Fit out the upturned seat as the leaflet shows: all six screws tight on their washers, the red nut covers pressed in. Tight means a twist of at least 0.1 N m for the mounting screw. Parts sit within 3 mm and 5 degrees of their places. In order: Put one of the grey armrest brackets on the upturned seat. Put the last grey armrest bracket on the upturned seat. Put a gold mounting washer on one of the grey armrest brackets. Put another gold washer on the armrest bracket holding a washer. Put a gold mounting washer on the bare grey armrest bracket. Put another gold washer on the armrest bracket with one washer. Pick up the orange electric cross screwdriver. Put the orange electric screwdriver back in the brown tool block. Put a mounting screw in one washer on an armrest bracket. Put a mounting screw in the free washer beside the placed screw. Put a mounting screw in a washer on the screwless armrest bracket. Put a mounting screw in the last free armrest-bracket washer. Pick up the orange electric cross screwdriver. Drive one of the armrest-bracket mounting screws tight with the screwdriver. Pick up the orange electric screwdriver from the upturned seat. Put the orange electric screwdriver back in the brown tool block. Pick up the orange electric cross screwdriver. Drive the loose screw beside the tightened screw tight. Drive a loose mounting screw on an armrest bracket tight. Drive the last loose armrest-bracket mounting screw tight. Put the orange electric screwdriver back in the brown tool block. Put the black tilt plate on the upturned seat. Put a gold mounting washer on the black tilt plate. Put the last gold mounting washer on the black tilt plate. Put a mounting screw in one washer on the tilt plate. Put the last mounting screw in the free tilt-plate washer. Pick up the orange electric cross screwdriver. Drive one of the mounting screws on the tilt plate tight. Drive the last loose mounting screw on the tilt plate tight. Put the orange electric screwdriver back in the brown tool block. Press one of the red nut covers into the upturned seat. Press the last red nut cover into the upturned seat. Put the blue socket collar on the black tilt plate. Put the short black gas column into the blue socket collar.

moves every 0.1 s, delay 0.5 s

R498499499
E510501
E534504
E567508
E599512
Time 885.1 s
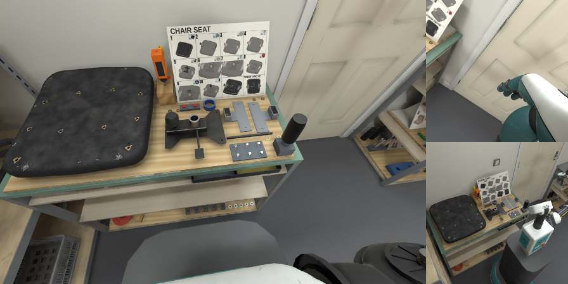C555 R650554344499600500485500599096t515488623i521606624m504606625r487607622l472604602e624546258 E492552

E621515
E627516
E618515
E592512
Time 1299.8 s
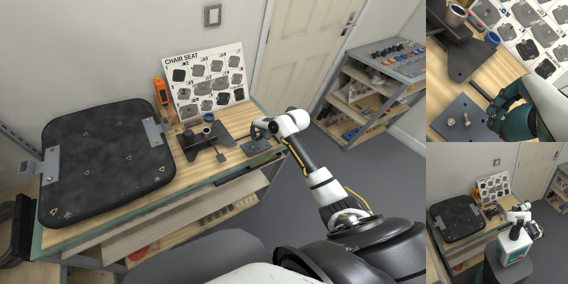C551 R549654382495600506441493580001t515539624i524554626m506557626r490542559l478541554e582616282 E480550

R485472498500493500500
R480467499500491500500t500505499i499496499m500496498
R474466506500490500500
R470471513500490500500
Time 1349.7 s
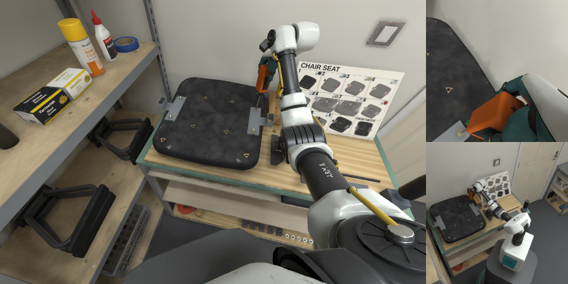C550 R554600418495600502478497598035t511519624i523569625m506571625r490543556l478542551e557588322 E480550

hold
hold
R499503498
hold
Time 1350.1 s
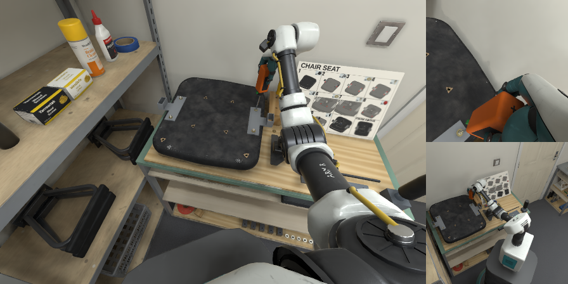C550 R554600418495600503478496598036t512519624i523569625m506571625r490543556l478542551e557589322 E480550

hold
hold
hold
hold
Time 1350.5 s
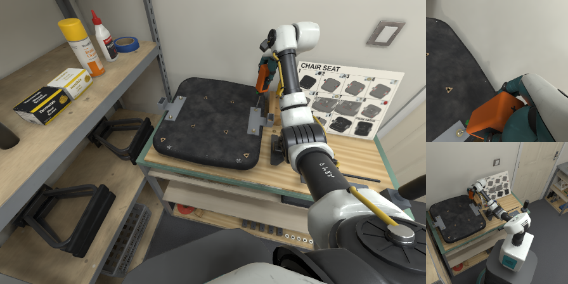C550 R554600418495600503478496598036t512519624i523569625m506571625r490543556l478542551e557588322 E480550

hold
R498502498
hold
hold
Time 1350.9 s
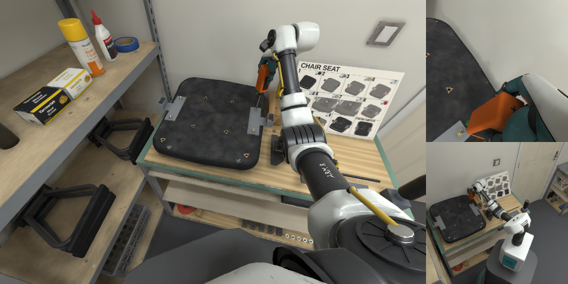C550 R554600418495600503478496598036t512519624i523568625m506571625r490543556l478542551e557588322 E480550

R499502499
hold
hold
hold
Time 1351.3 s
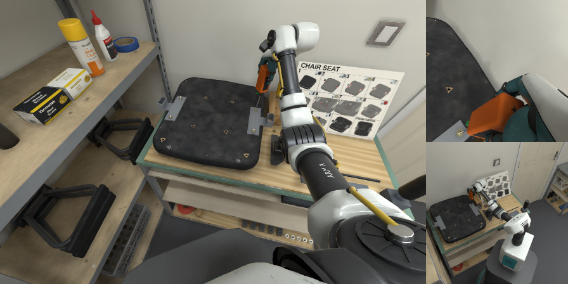C550 R553600418495600502478496597035t509519624i524567625m507571625r490543556l478542551e557588322 E480550

hold
hold
hold
R500502498
